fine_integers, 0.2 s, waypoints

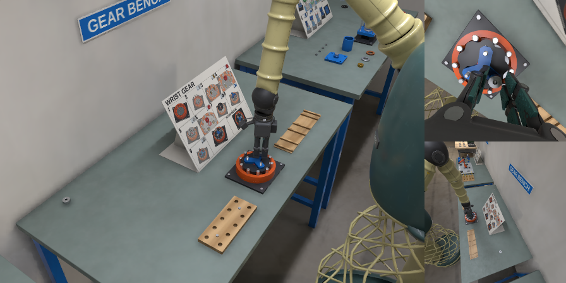R 536 -167 84, -1 -1 -100, 8 -100 1, 35. Base. Camera 455 971 1019, 18 -76 -62, -98 -22 -1
53644,-16681,8354,31277,1322,-126,3471,0,0,0

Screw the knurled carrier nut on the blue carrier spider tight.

53638,-16692,8355,31278,1318,-125,0,-8,2,-2
